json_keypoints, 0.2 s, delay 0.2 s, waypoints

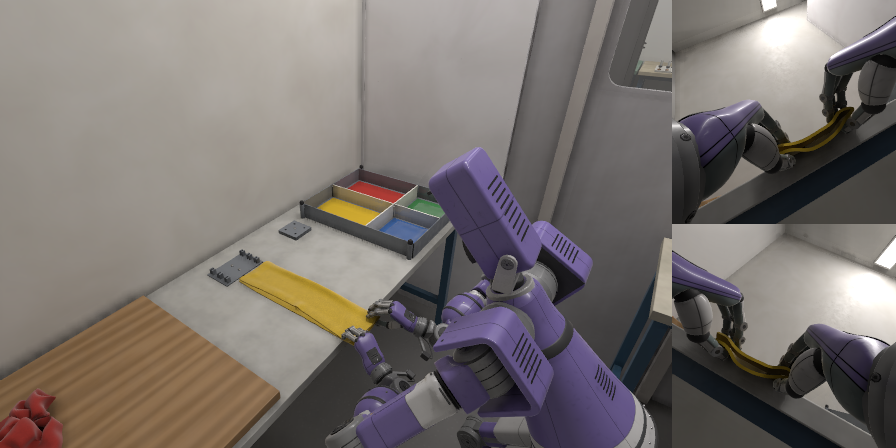R 484 -37 811, 89 27 -37, 35 11 93, 10, tips 15 33 124, 21 58 126, 4 60 125, -12 58 122. L 489 63 810, 89 -28 -36, -34 11 -93, 9, tips 15 -33 125, 21 -56 126, 4 -58 126, -13 -57 122. Base. Camera -30 791 1760, 53 -67 -52, -80 -60 -2
{"right": {"points": [377.5, -70.1, 854.6, 479.0, -39.0, 796.6, 489.6, -35.7, 824.8], "thumb": [15.3, 33.5, 124.2], "index": [20.9, 57.6, 125.5], "middle": [4.1, 59.8, 125.0], "ring": [-12.5, 58.0, 121.8]}, "left": {"points": [382.2, 95.8, 852.9, 484.1, 64.3, 796.1, 494.2, 61.2, 823.4], "thumb": [15.4, -32.7, 124.8], "index": [21.0, -56.2, 126.0], "middle": [4.0, -57.9, 125.6], "ring": [-12.8, -56.8, 121.9]}, "base": [0.0, 0.0, 0.000]}

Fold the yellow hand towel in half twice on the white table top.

{"right": {"points": [377.6, -70.1, 854.6, 480.9, -38.4, 801.4, 487.9, -36.3, 820.0], "thumb": [15.4, 39.6, 124.5], "index": [21.0, 49.1, 125.0], "middle": [4.1, 52.5, 125.1], "ring": [-12.5, 48.9, 121.8]}, "left": {"points": [382.2, 95.8, 854.1, 485.7, 63.8, 801.6, 492.6, 61.6, 820.2], "thumb": [15.0, -40.8, 124.5], "index": [21.2, -46.9, 124.6], "middle": [3.9, -48.4, 125.4], "ring": [-12.9, -47.7, 121.6]}, "base": [0.1, -0.1, 0.000]}
